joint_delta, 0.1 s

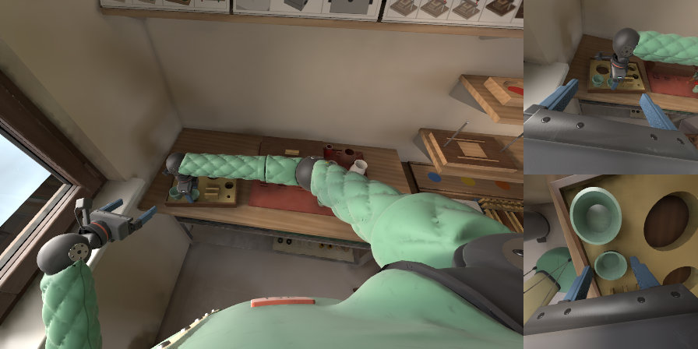R joints 51 8 -81 78 52 -85 -8, 708 176 52, 0 0 -100, 97 -24 0, 68. L joints -20 12 15 141 43 -67 -23, 532 297 286, 78 -37 -50, -43 -90 0, 110. Torso joints 915. Base. Head -13 52. Camera 133 -13 867, 59 -14 -79, -22 -97 0

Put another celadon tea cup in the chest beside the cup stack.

R500500500499500500500497 B500500500 E501500
